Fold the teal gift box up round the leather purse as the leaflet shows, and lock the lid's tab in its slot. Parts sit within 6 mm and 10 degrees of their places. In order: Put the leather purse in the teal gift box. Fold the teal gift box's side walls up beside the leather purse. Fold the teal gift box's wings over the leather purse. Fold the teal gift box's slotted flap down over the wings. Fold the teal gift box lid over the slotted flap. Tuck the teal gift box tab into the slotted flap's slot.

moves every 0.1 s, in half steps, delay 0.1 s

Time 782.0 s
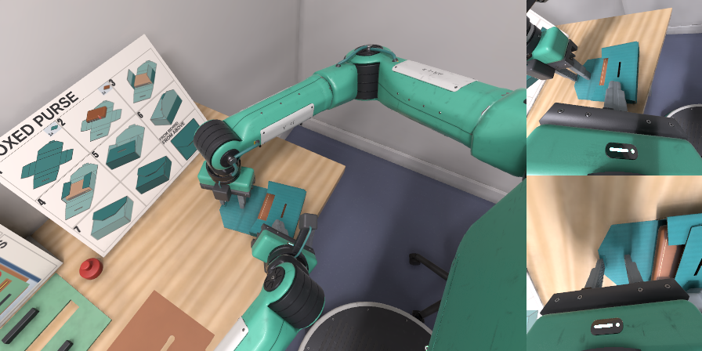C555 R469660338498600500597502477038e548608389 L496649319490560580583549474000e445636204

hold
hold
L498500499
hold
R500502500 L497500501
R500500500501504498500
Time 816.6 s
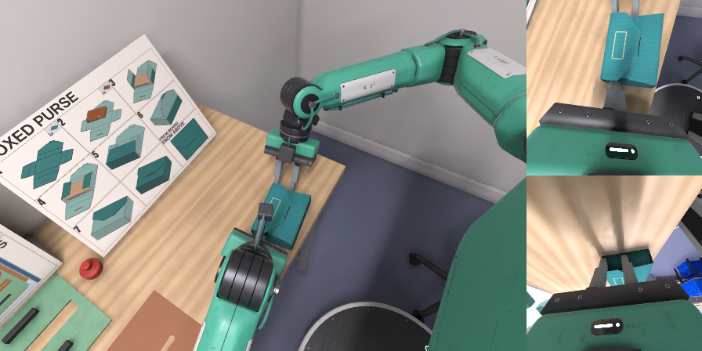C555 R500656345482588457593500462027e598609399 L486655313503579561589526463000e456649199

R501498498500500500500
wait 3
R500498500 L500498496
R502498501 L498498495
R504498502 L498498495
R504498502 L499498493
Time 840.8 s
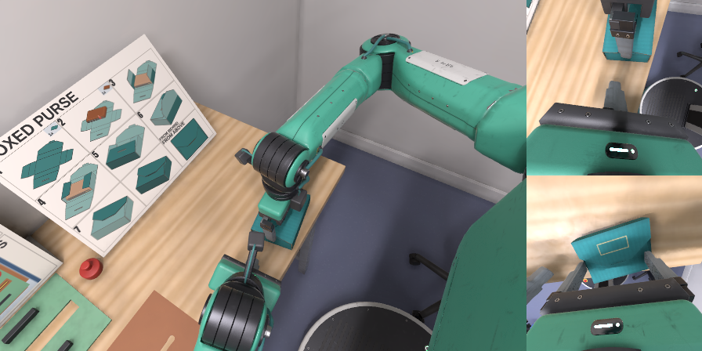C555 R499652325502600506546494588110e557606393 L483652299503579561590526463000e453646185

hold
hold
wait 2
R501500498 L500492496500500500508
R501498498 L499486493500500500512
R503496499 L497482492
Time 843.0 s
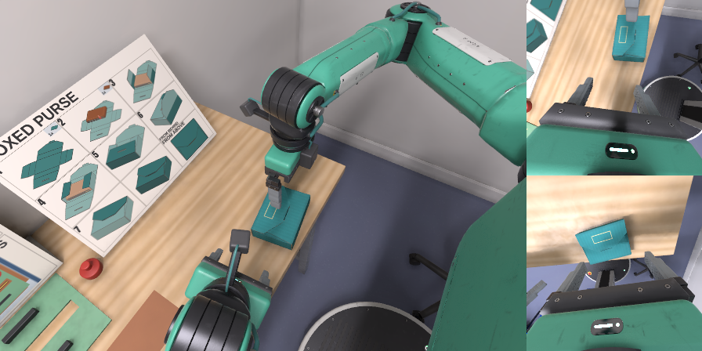C555 R503630334498600498546503588110e568593400 L480632291503579562590525464078e446636185

R522474542496500500500 L497478492
R520478541496500500500 L497480492500500500505
R517482538495500502500 L497484492
R514488530 L499486493
R509492518 L500490496
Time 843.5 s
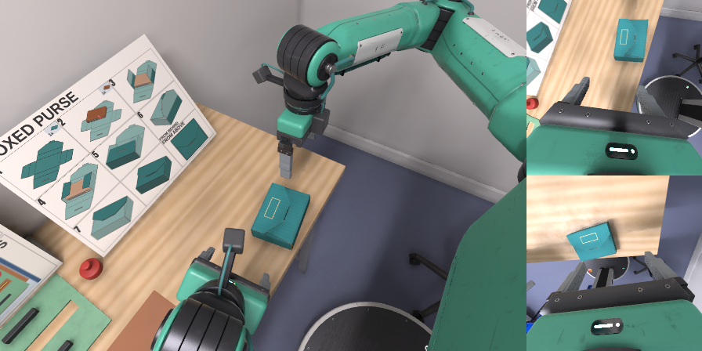C555 R508623345497600492546508588110e583590403 L479626289503579562590525464090e443633185

hold
hold
hold
hold
hold
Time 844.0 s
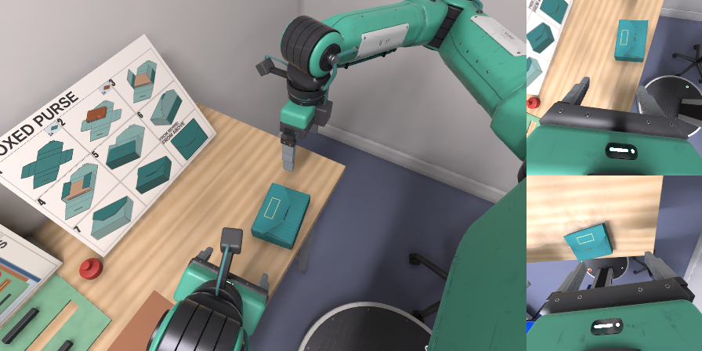C555 R509622348497600492546508588110e585589403 L478625289503579562590525464090e443632185

hold
hold
hold
hold
hold
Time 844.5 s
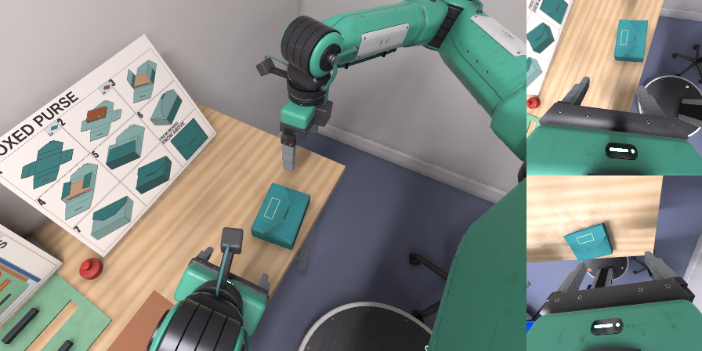C555 R509622348497600492546508588110e585589403 L479625289503579562590525464090e443632185

hold
hold
hold
hold
hold
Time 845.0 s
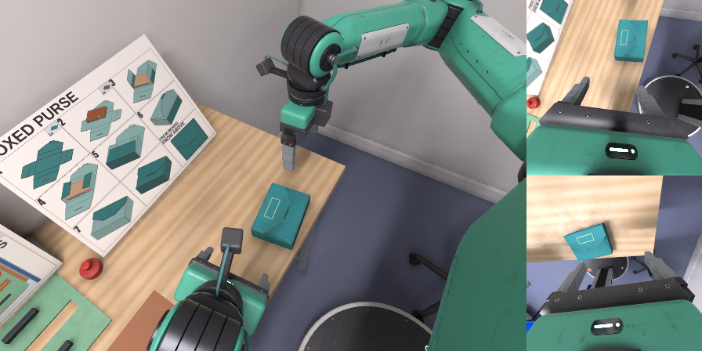C555 R509622348497600492546508588110e585589403 L479625289503579562590525464090e443632185

done
